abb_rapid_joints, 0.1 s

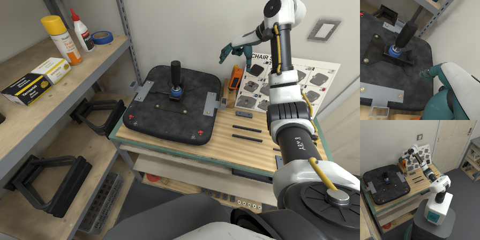R joints 52 43 82 62 -104 -30, 540 -446 325, 0 0 -100, 82 57 0, 96, tips 15 -12 123, 24 105 125, 6 106 126, -10 41 66, -22 39 59. Torso joints 381. Base. Head -20 50. Camera 73 -32 677, 59 -22 -78, -34 -94 0
MoveAbsJ [52.5,42.6,81.8,61.5,-104.3,-29.9], vmax, fine, tool0;
g_MoveTo 96.0;
Set_thumb [14.9,-12.5,122.6];
Set_index [23.8,104.9,124.6];
Set_middle [6.4,106.4,125.5];
Set_ring [-10.1,40.5,66.2];
Set_little [-21.5,39.2,59.3];
Set_torso [380.5];
Set_base [0.0,0.0,0.0];
Set_head [-19.9,50.0];

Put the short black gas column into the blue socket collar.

MoveAbsJ [51.6,44.2,81.9,62.9,-103.7,-29.8], vmax, fine, tool0;
Set_thumb [15.0,-12.1,123.0];
Set_index [23.9,106.0,124.5];
Set_middle [6.4,106.6,125.5];
Set_ring [-10.1,40.6,66.0];
Set_little [-21.4,39.3,59.4];
